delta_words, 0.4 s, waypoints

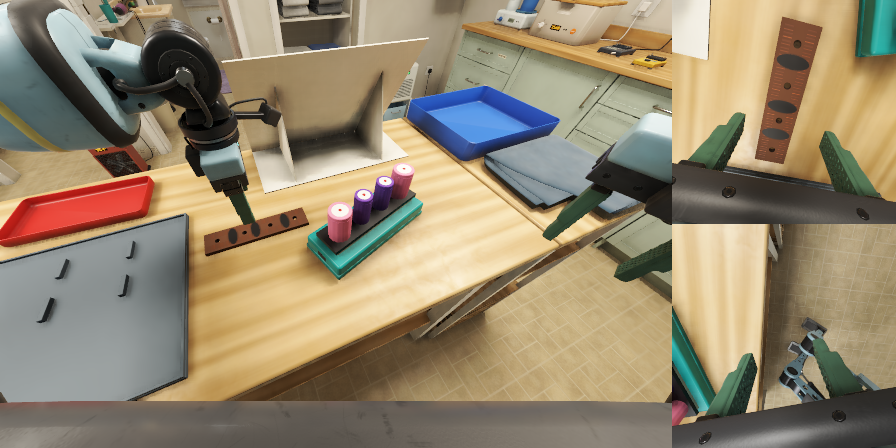R 279 205 135, -1 100 1, 66 1 -75, 58. L -167 288 291, 0 100 0, 38 0 -93, 77. Base. Head 0 51. Camera 383, 0 77 63, 100 0 0

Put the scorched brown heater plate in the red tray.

R right 0 tipaway 0 L right 0 tipaway 0 close 5 B500500500
